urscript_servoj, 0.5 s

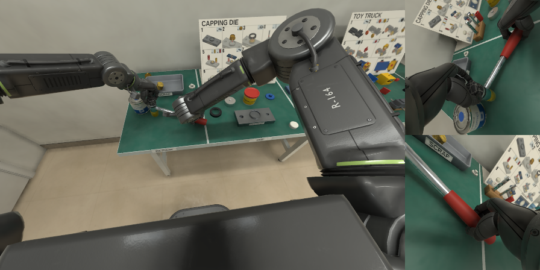R joints 106 7 -129 103 62 -69 126, 514 -21 15, 0 0 -100, 93 -36 0, 6, tips 13 31 102, 20 50 104, 5 49 104, -9 36 47, -18 35 42. L joints 111 40 -122 97 88 -39 12, 580 149 97, 5 16 -99, -71 70 8, 15, tips 13 -23 104, 13 -64 105, 6 -37 53, -8 -35 48, -18 -34 44. Torso joints 590. Base. Camera 124 -9 497, 54 -7 -84, -13 -99 0
servoj([1.8536, 0.1303, -2.2454, 1.7900, 1.0854, -1.2069, 2.2047]) # right
rq_move(236) # right
set_thumb([0.013, 0.031, 0.102]) # right
set_index([0.020, 0.050, 0.104]) # right
set_middle([0.005, 0.049, 0.104]) # right
set_ring([-0.009, 0.036, 0.047]) # right
set_little([-0.018, 0.035, 0.042]) # right
servoj([1.9345, 0.7059, -2.1371, 1.6995, 1.5420, -0.6784, 0.2074]) # left
rq_move(206) # left
set_thumb([0.013, -0.023, 0.104]) # left
set_index([0.013, -0.064, 0.105]) # left
set_middle([0.006, -0.037, 0.053]) # left
set_ring([-0.008, -0.035, 0.048]) # left
set_little([-0.018, -0.034, 0.044]) # left
set_torso([0.590])
set_base([0.000, 0.000, 0.0000])

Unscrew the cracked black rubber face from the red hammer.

servoj([1.8469, 0.1282, -2.2496, 1.7892, 1.0772, -1.2061, 2.2116]) # right
rq_move(253) # right
set_thumb([0.013, 0.041, 0.099]) # right
set_index([0.019, 0.042, 0.102]) # right
set_middle([0.005, 0.043, 0.102]) # right
set_ring([-0.009, 0.036, 0.046]) # right
servoj([1.9338, 0.6544, -2.1395, 1.8376, 1.0174, -0.9375, 1.1897]) # left
rq_move(253) # left
set_thumb([0.014, -0.035, 0.101]) # left
set_index([0.014, -0.049, 0.103]) # left
set_ring([-0.008, -0.035, 0.047]) # left
set_torso([0.593])
set_base([0.000, 0.000, 0.0002])
